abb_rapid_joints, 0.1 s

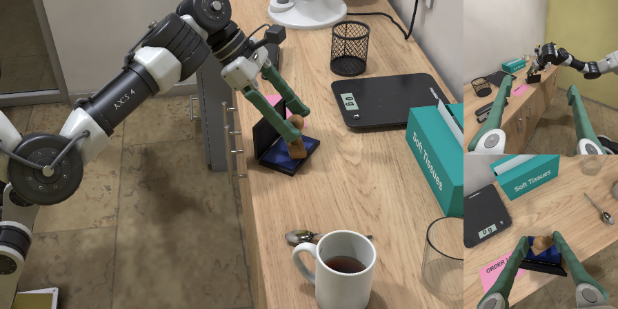R joints 78 9 -38 87 -11 -94 -115, 779 -173 808, 58 -24 -78, -38 -93 0, 55. L joints 47 54 -3 135 -45 4 -114, 527 171 1004, 46 -87 -18, -89 -45 -9, 124. Torso joints 305. Camera 638 -1003 1419, 2 78 -63, 100 -8 -6
T_ROB_R: MoveAbsJ [77.8,8.8,-37.5,87.2,-11.1,-94.5,-114.8], vmax, fine, tool0;
T_ROB_R: g_MoveTo 55.2;
T_ROB_L: MoveAbsJ [46.6,54.0,-3.0,135.3,-44.7,3.6,-113.6], vmax, fine, tool0;
T_ROB_L: g_MoveTo 124.0;
Set_torso [304.9];

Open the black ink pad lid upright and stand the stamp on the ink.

T_ROB_R: MoveAbsJ [77.9,7.6,-36.0,92.5,-10.6,-100.6,-116.9], vmax, fine, tool0;
